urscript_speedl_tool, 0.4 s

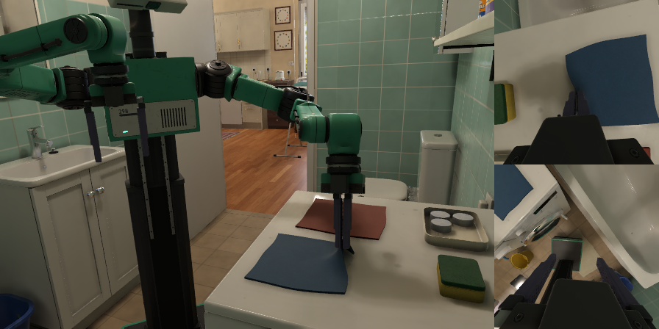R -263 164 704, 0 100 0, -93 0 -37, 80. L 175 356 645, -7 94 -34, -89 9 44, 4. Camera 1256, -1 27 96, 100 5 0

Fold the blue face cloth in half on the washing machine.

speedl(in_tool([-0.001, 0.000, 0.000, 0.00, 0.00, 0.00]), a=5) # right
rq_move(0) # right
speedl(in_tool([0.039, 0.108, -0.107, 0.74, -0.03, 0.27]), a=5) # left
rq_move(255) # left
